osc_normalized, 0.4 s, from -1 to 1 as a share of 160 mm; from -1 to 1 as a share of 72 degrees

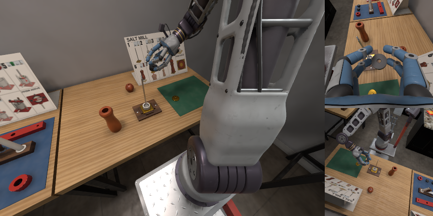R 755 -39 233, 5 81 -59, 99 -10 -4, 22, tips 18 -21 145, 18 17 144, -18 26 146, -18 -26 146. Camera 299 153 483, 57 -31 -76, -48 -88 0

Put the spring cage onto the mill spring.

[-0.174, 0.181, 0.174, 0.005, -0.018, 0.048, 0.66, 0.000, 0.000, 0.000, 0.000, 0.000, 0.000, 0.000, 0.000, 0.000, 0.000, 0.000, 0.000]
